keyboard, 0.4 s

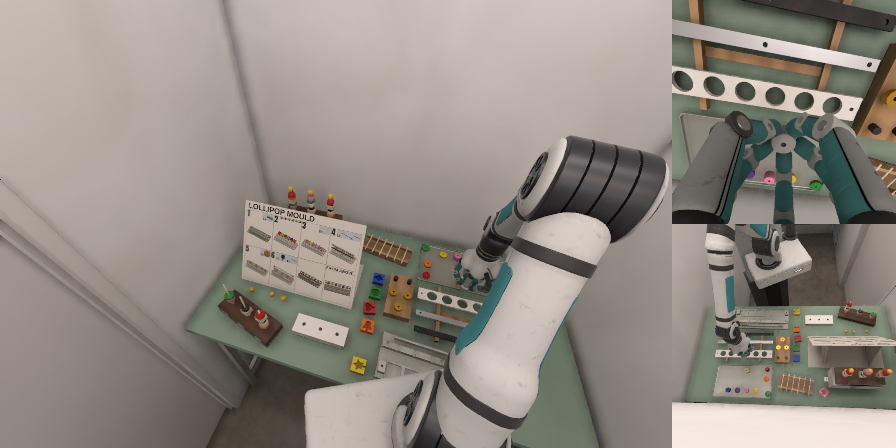R 415 750 469, 0 100 1, -48 0 88, 20, tips 0 -18 146, 17 -6 146, 10 14 146, -11 15 146, -18 -6 146. Base. Camera 878, 0 72 70, 100 0 0

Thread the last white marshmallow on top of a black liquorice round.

> a92 r18 s6 x15
